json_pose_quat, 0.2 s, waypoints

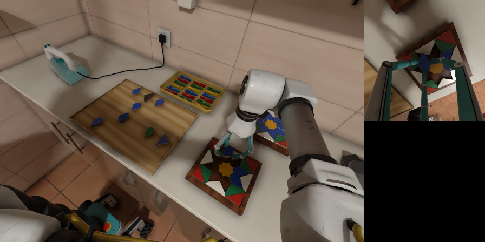R 509 -424 64, 0 0 -100, -88 -48 0, 34, tips 0 -23 199, 21 12 199, -20 11 199. Base. Camera 144 -430 598, 56 31 -76, 54 -84 5
{"arm": {"position": [0.509, -0.424, 0.064], "rotation": [0.000, -0.859, 0.512, 0.000], "gripper": 0.034, "thumb": [0.000, -0.023, 0.199], "index": [0.021, 0.012, 0.199], "middle": [-0.020, 0.011, 0.199]}, "base": [0.000, 0.000, 0.000]}

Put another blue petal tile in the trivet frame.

{"arm": {"position": [0.508, -0.458, 0.055], "rotation": [0.000, -0.852, 0.523, 0.000], "gripper": 0.019, "thumb": [0.000, -0.018, 0.198], "index": [0.014, 0.008, 0.197], "middle": [-0.013, 0.008, 0.197]}}
